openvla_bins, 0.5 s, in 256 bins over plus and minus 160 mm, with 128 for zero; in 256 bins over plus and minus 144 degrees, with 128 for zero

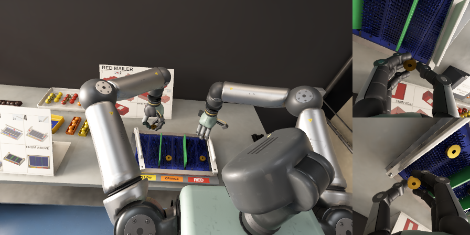R 146 85 996, -10 73 68, -54 53 -65, 22, tips 0 -15 144, 23 10 144, 0 25 147, -23 9 144. L -116 41 975, -12 73 68, -92 17 -34, 22, tips 0 18 145, 23 -9 144, 0 -22 148, -23 -9 144. Base. Camera 806, 11 -72 -68

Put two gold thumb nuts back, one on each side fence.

143 115 144 126 137 136 15 128 121 131 128 130 129 128 131 129 128 130 129 94 117 134 133 94 97 16 128 134 131 128 126 129 128 124 130 128 125 129 128 128 128
